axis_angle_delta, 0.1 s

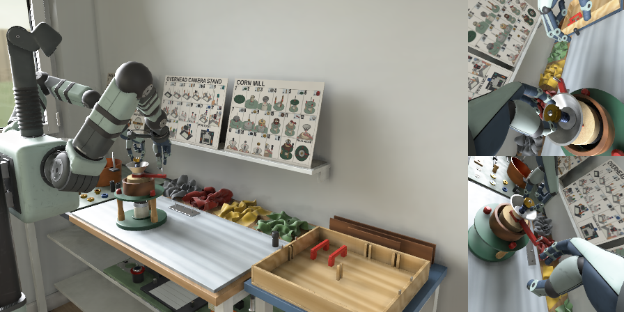R 432 -98 283, 0 0 -100, 74 67 0, 39, tips 13 13 105, 20 65 106, 5 65 105, -8 34 55. L 448 78 269, 0 0 -100, -82 57 0, 10, tips 3 -23 104, 23 -55 106, 6 -37 58, -8 -35 52. Base. Camera -375 -1211 657, 70 66 -25, 68 -73 -1

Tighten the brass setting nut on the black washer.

right gripper: 3.9; thumb: 0.0 0.0 0.0; index: 0.0 0.0 0.0; middle: 0.0 -0.1 0.0; ring: 0.0 0.0 -0.1
left position: 0.0 0.0 0.0; rotation: -0.32 0.15 -0.94 0.1; gripper: 0.0; thumb: -0.2 -0.9 -0.1; index: 0.1 0.8 -0.2; middle: 0.0 0.0 -0.1; ring: 0.0 0.0 0.0
base: 0.0 0.0 0.0
